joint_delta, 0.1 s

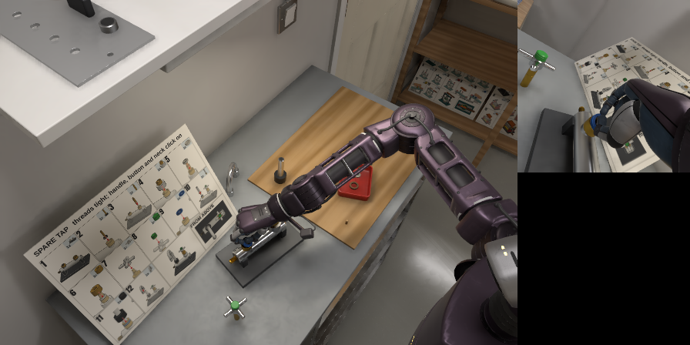R joints 93 36 -109 108 -136 22 -128, 523 32 88, 21 29 -93, 57 74 36, 0, tips 15 32 90, 16 45 91, 5 37 55, -8 33 50, -18 33 45. Torso joints 690. Base. Camera 193 365 965, 39 -47 -79, -78 -63 -1

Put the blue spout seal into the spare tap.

R499493500491502498499500t500504498i500496498m500500501r500500500l500500500 B500500500
